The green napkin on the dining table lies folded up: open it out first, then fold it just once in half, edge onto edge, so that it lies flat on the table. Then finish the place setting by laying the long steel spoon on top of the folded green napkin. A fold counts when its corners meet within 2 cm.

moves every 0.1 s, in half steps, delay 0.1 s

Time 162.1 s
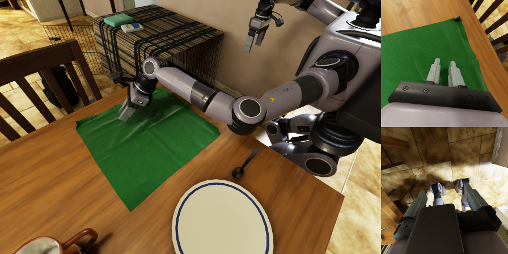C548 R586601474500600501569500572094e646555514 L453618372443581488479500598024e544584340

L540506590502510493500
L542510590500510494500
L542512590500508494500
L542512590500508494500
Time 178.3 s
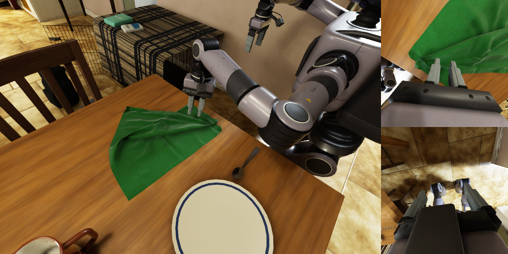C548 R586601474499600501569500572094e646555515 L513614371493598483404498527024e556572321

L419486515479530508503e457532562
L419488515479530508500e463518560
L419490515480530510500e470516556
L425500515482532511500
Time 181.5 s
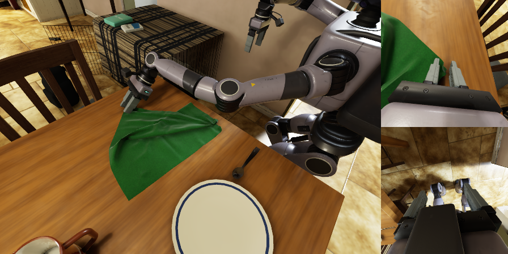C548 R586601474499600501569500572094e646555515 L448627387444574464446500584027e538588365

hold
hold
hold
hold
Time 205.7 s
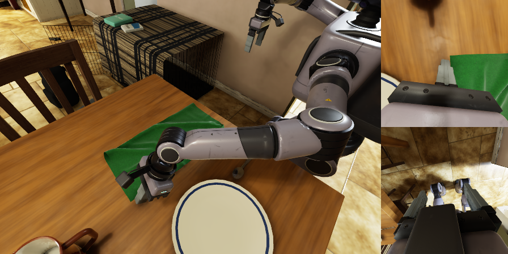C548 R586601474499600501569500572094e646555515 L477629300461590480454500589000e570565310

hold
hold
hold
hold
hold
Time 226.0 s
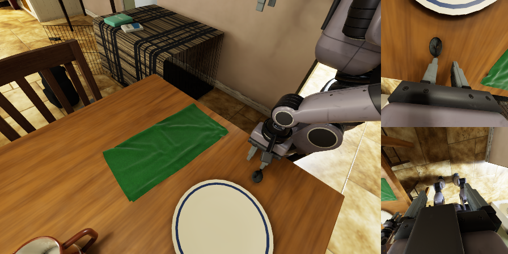C548 R586558474499600501569500572094e646512514 L564623329500600500424500565034e609520298

L524516495e485484504
L508516498e480494502
Le486502502
L500504500
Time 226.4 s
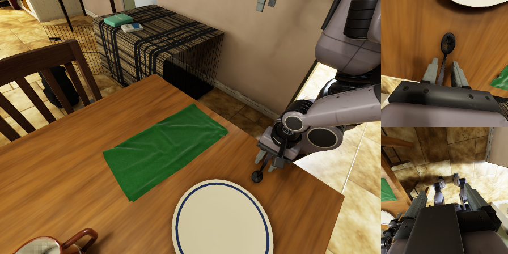C548 R586558474499600501569500572094e646512514 L570626328500600500422500563034e607516299

hold
hold
hold
L500502500500498500500e492494500
L500506500e482496503
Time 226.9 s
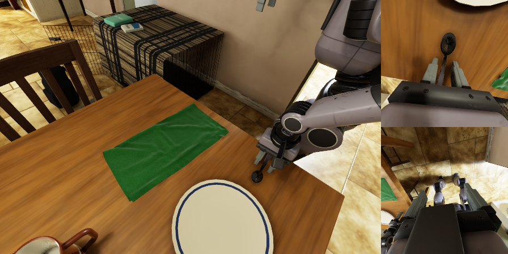C548 R586558474499600501569500572094e646513514 L570627328500600500422500563034e606516299

L499510498e478498504
L501512498e480502504
L502512499e485500500
L500512500e491504498
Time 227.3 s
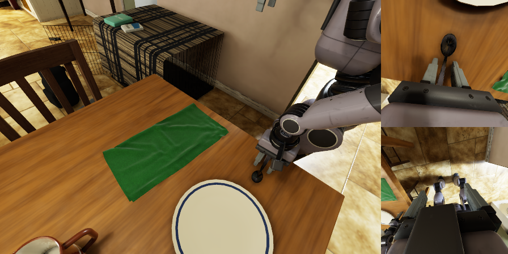C548 R586558474500600501569500572094e646513514 L570629328500600500422500562034e603515299

L498512501
L500500500
hold
hold
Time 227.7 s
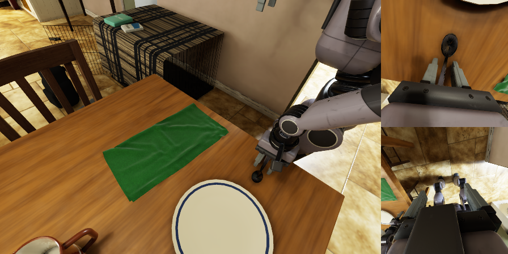C548 R586558474499600501569500572094e646512515 L570629328501600500421501562034e601516299

hold
hold
hold
L498500501500500500466
hold
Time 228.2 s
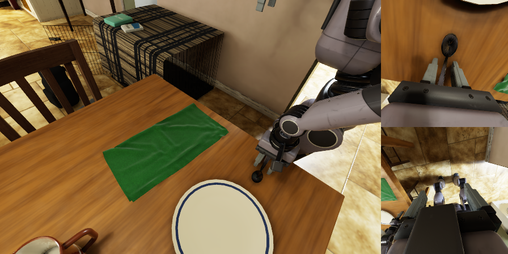C548 R586558474499600501569500572094e646512514 L570629328500600500422500562034e602516299

hold
hold
hold
hold
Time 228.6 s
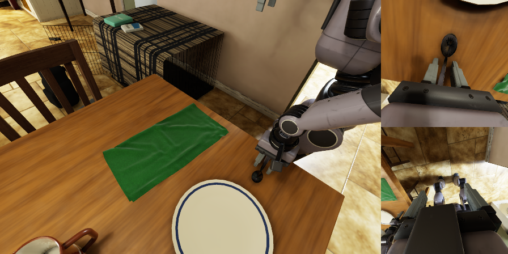C548 R586558474499600501569500572094e646512514 L570629328500600500422500562017e601516299

hold
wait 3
L500472500
L494446502
L473434508
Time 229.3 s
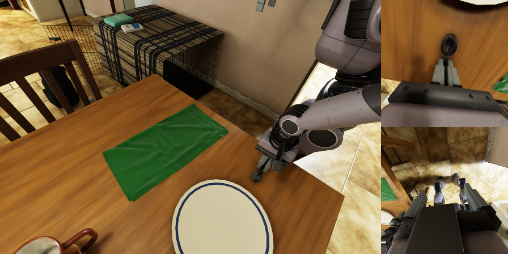C548 R586558474500600501569500572094e646512514 L570627328500600500422500562010e602514299

L444440516500504500500
L417464521500506500500
L401486526500506500500e438530501
L394498528500506500500e428542504
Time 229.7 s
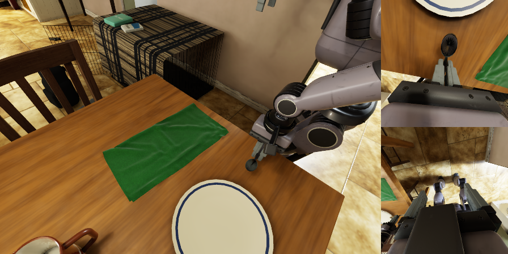C548 R586558474499600501569500572094e646512514 L560616331500600500423500564010e601509301

L394500528500506500500e424540511
L396500529500508500500e424540517
L396500529501508502500
L396500527501506502500
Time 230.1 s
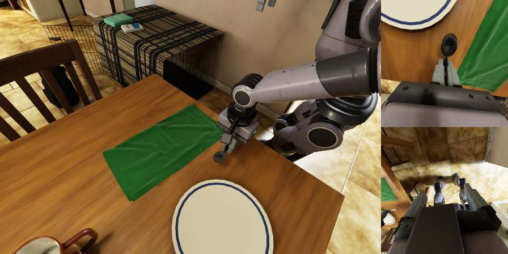C548 R586558474499600501569500572094e646512515 L538616337501600500426501567010e585518303

L396500527501506502500
L396500527499506502500
L396500527499506502500
L396502527500508500500
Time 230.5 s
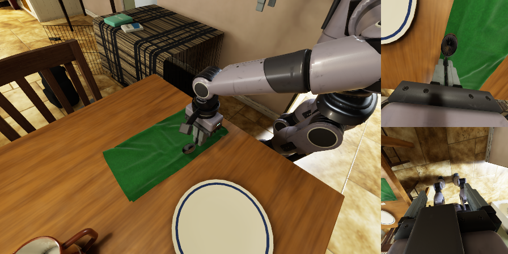C548 R586558474499600501569500572094e646512515 L515616343500600500429500571010e569525310

L401508526500508500500
L424522519
L451536512499502502500
L478538502
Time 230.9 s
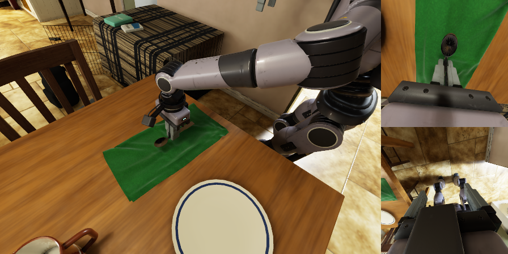C548 R586558474499600501569500572094e646512515 L496618348501600501433500574010e556532321

L493532498
L501518498
hold
L500500500
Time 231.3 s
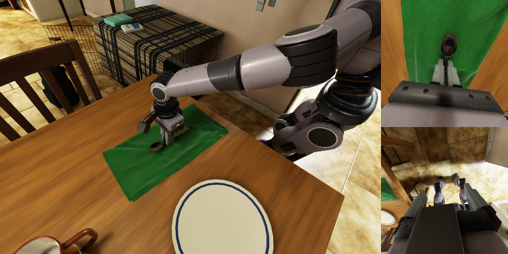C548 R586558474499600501569500572094e646512515 L493625349500600500433500574010e553535325

hold
L500502500
L500506500
L500510500
L500510500
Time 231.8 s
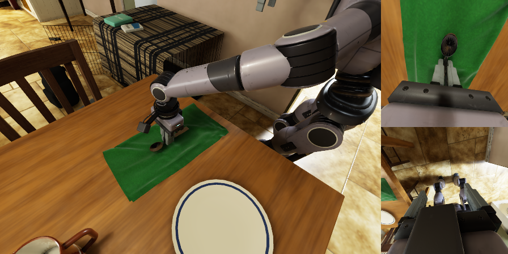C548 R586558474499600501569500572094e646512515 L493625349500600500433500574010e552536326

L499510498
L499512498
L500512500
L501512502
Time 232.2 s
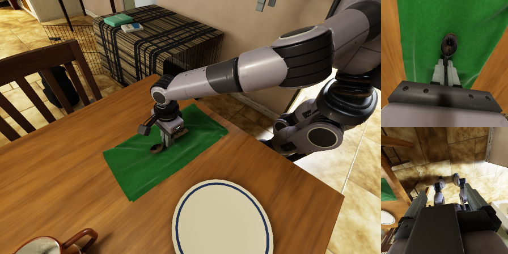C548 R586558474499600501569500572094e646512515 L493628349500600500433500574010e552536326

L500510500
L500512500
L500512500
L500500500
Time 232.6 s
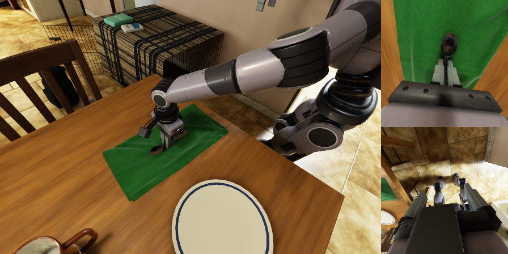C548 R586558474499600501569500572094e646512515 L493630349500600500433500574010e551537327

hold
hold
hold
hold
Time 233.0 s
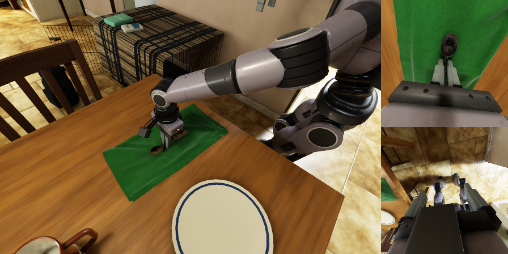C548 R586558474499600501569500572094e646512515 L493630349500600500433500574010e551537327

hold
L500498500
L500498500500500500514
hold
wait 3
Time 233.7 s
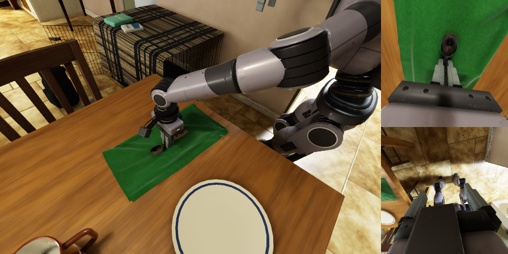C548 R586558474499600501569500572094e646512515 L493629349500600500433500574010e551537327

hold
hold
hold
L500480500
L502460499
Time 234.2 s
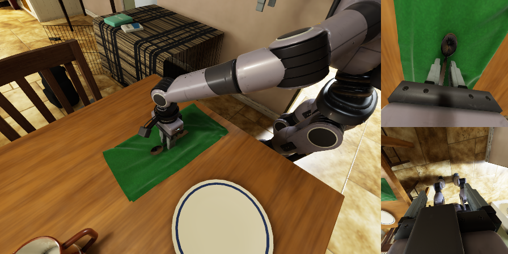C548 R586558474499600501569500572094e646512515 L493629349500600500433500574024e551537327

L504440501
L510430499500500500540
L525422499497500503540
L543420498495500505540
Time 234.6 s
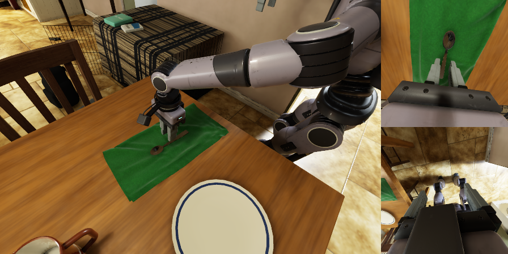C548 R586558474500600501569500572094e646512515 L494616349500600500433500574024e555533322

L558420500493500506540
L566422498493500506540
L568424499491502507535
L568426499491502507500e558480463
